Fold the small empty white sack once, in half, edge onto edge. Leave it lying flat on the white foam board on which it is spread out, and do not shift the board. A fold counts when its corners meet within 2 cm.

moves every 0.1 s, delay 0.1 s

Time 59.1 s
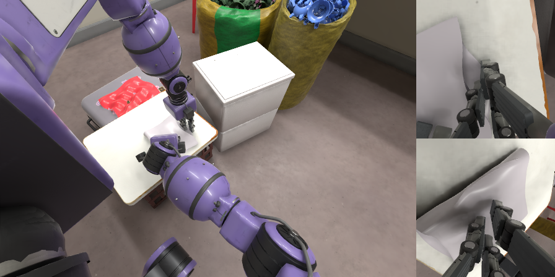C558 R462657352492574566491433574004e528595255 L475660374506600505577493564003e453519350

R496503493e499503496
R494501491e499504496
R493500490e499504496
R493501490e499504495
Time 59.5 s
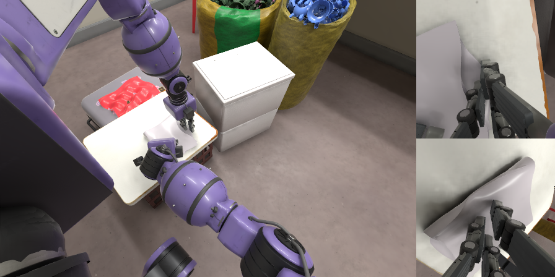C558 R459658349492574567492433574004e527597253 L475660374506600505577493564003e453519351

R495501492e498503496
R496500495e499502498
R498500498e499501500
R499500499
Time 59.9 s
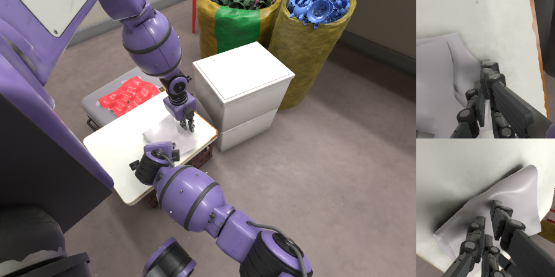C558 R458658346492574567492433574003e527598252 L475660374506600505577493564003e453519351

R499497500
R500492500
R501483500
R501476499e508495505
